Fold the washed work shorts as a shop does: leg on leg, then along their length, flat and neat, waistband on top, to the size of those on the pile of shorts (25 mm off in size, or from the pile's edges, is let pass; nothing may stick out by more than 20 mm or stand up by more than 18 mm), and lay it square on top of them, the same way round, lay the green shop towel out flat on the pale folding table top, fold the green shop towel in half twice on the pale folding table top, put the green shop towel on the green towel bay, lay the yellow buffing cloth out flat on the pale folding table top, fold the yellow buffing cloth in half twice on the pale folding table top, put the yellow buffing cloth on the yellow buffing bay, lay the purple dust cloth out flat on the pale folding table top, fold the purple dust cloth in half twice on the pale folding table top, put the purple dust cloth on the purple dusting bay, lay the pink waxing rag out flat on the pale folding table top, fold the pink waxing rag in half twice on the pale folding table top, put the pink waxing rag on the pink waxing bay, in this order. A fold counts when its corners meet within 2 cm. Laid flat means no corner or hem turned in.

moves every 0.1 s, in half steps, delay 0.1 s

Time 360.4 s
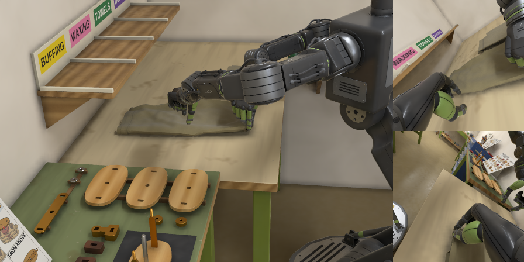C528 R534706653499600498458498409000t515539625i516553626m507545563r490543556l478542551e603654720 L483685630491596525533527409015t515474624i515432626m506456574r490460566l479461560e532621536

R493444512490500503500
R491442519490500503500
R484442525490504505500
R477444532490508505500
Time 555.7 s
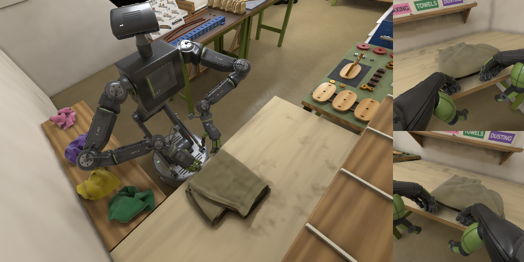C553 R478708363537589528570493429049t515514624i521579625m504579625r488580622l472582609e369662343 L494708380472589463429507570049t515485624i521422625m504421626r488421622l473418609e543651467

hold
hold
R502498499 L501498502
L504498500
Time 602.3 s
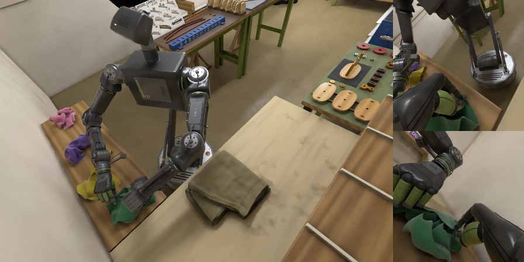C553 R386703311522577440526436428000t515536625i517553626m506544574r490540566l478539559e329682422 L421711326499600500534500406000t515464625i517450625m506455563r490458556l478458551e482649348

Rt500507499
Rt500507499i500497499
Rt501513497i501492498m500500499r500500499
Rt501517495i502488496m500500497r500500497l501500497
Rt502518494i503485494
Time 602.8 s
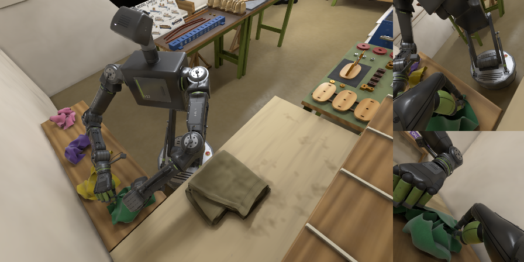C553 R386703311522577440526436428000t515537626i517551626m506544574r490540566l478539559e329682422 L421711326499600500534500406000t515464625i517450625m506455563r490458556l478458551e482649348

Rm500500497r500500497
Rt501517494m500500497r500500497l500500498
Rm500500497l500500498
Rm500500497r500500497l500501498
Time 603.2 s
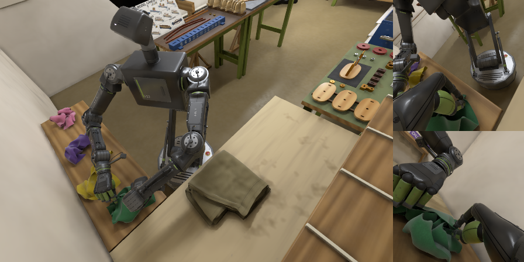C553 R386703311522577440526436428000t516539626i521551626m506544569r490540561l479539556e329682422 L421711326499600500534500406000t515464625i517450625m506455563r490458556l478458551e482649348

Rm500500497r500500497l500501498
Rm500500497l500501498
Rm500500497r500501497l500501498
Rm500500497l500501498
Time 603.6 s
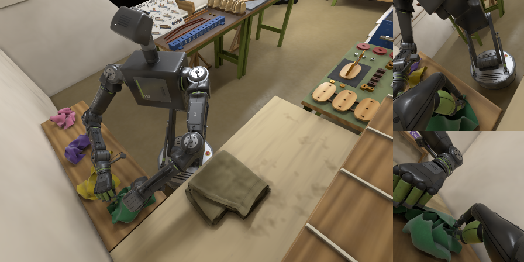C553 R386703311522577440526436428000t515540625i521551626m506544566r490540559l479540553e329682422 L421711326499600500534500406000t515464625i517450625m506455563r490458556l478458551e482649348

Rm500501498
Rr499501499l500501499
hold
Rr500502499
hold
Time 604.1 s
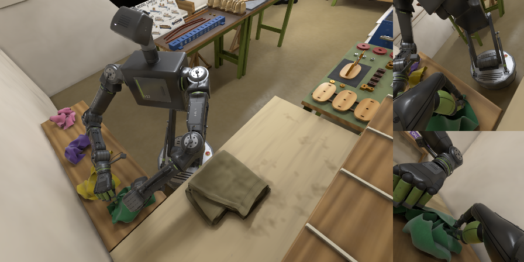C553 R386703311522577440526436428000t513541625i521551626m506545563r490542556l478542551e329682422 L421711326499600500534500406000t515464625i517450625m506455563r490458556l478458551e482649348

hold
hold
hold
hold
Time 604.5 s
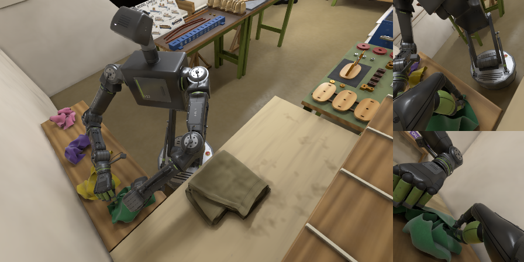C553 R386703311522577440526436428000t512541624i521550626m506545563r490543556l478542551e329682422 L421711326499600500534500406000t515464625i517450625m506455563r490458556l478458551e482649348

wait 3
R500490504501502502500 L503494501500496500500
R500482507503504501500e491486496 L504486502500490500500
R499474510505504501500 L505478501500484500500
R500472512507506503500 L508470502500480500500
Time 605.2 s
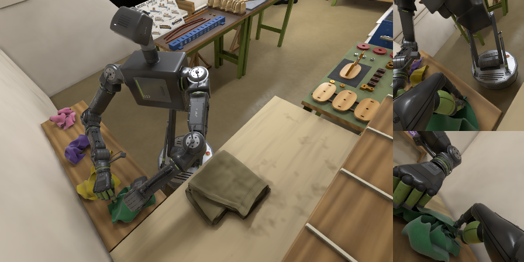C553 R386701312520578440525437426000t511542624i521550626m506545563r490543556l478542551e328681422 L422710326499600500539500408000t515464625i517450625m506455563r490458556l478458551e484649348

R499464514508508502500 L508466502500478500500
R499460514511508503500 L508462502500476500500
R499458514511508503500 L510462501501474502500
R501460513509508504500 L512462500503474501500
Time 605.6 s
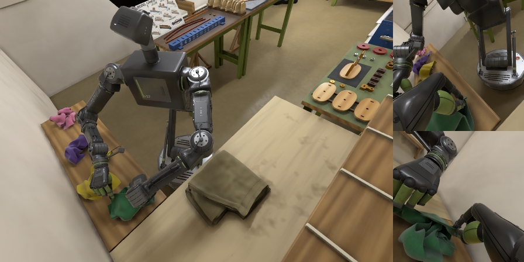C553 R385694314516582445522443421000t511542624i521550626m506545563r490543556l478542551e325677420 L423703326500600500554500416000t514464625i517450625m506455563r490458556l478458551e491646347

R501458513509508504500 L509460499502476499500
R499456514509508504500 L507460500500476500500
R498460513508508502500 L507464500500476500500e531480500
R499466510508506502500 L507470500500480500500
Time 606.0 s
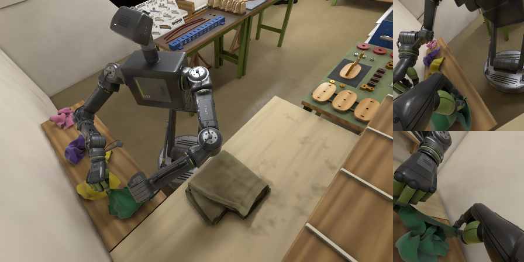C553 R384685317511586450518449416000t511542624i521550626m506545563r490543556l478542551e324672418 L425695325500600500569500427000t514464625i517450625m506455563r490458556l478458551e499643347

R500472507508504502500 L507472500500484500500
R500478507505504501500 L505478501500488500500
R500486504 L503486501500492500500
hold
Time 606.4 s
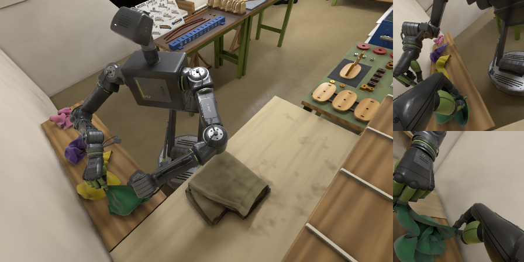C553 R384680319508588454516453413000t510542624i521550625m506545563r490543556l478542551e323669415 L426690325500600500576500436000t514464625i517450625m506455563r490458556l478458551e504640347

hold
hold
hold
hold
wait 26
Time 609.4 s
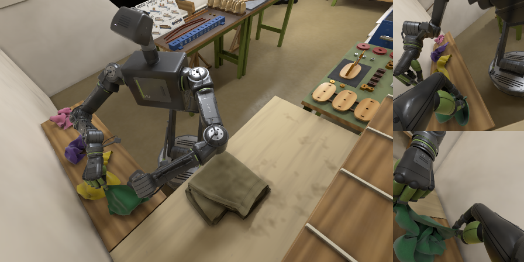C553 R384680319508588454516453413000t510543624i521549625m506545563r490543556l478542551e323669414 L426690325500600501577500436000t514464625i517450625m506455563r490458556l478458551e504640347

hold
hold
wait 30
R501492502500502500500 L503490501500494500500
R501484502503502501500 L506482499501488502500
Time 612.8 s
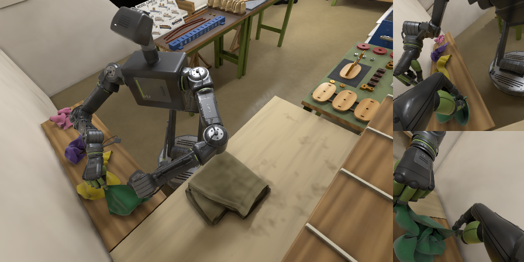C553 R384680319508588454515453413000t509543624i521549625m506545563r490543556l478542551e323669414 L426690325500600501577500436000t514464625i517450625m506455563r490458556l478458551e504640347

R499474503503504501500 L507472496499480503500
R500470504503504501500 L507468496499474503500
R500466504504506500500 L509462495499470503500
R499460503505506501500 L510456494500468504500
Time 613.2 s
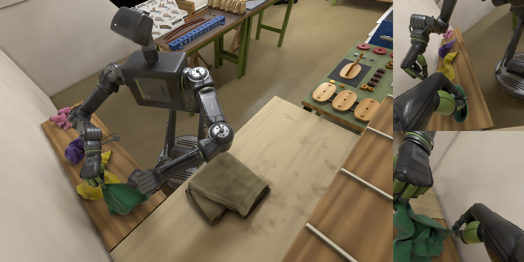C553 R384675319507589455513455412000t509543624i521549625m506545563r490543556l478542551e323667412 L427684324499600501586501450000t514464625i517450625m506455563r490458556l478458551e509638348

R498458504505506501500 L510454494500466504500e533474508
R499460505505506501500 L509454495502466503500
R499460505504506500500 L507452496500466504500
R499462505504506500500 L510454497499466503500
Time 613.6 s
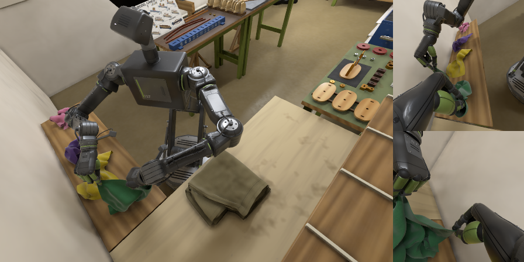C553 R383666320504591459509459409000t509543624i521549625m506545563r490543556l478542551e324662407 L429673322495600500597505476000t513464625i517450625m506455563r490458556l478458551e518632351

R499460505505506501500 L511454498499466503500
R498456504505506501500 L511454498502466503500
R499458505504506500500 L509456495502466503500
R497460507504508500500 L508456493499466503500e519468512
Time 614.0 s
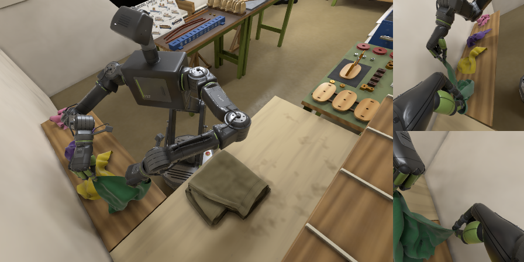C553 R383659320502592462505462408000t509543624i521549625m506545563r490543556l478542551e325658404 L430665321493600500600507499000t513464625i517450625m506455563r490458556l478458551e523628353

R498460508505508501500e504470479 L507458496499466503500
R498458508505506501500 L505454497500466504500
R500456507504506500500 L505452497498466504500
R500460507504506500500 L507454496497468502500
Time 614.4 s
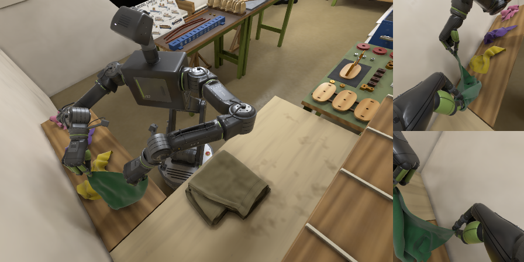C553 R382649322500594466500466406000t509543624i521549625m506545563r490543556l478542551e326651398 L432655319491600497596509527000t513464625i517450625m506455563r490458556l478458551e528619356

R497456507503506501500 L509452495498468504500
R495456508503508501500 L509454495498466504500
R495460508502508499500 L507456496495466503500
R497460507502506499500 L507456496495466503500
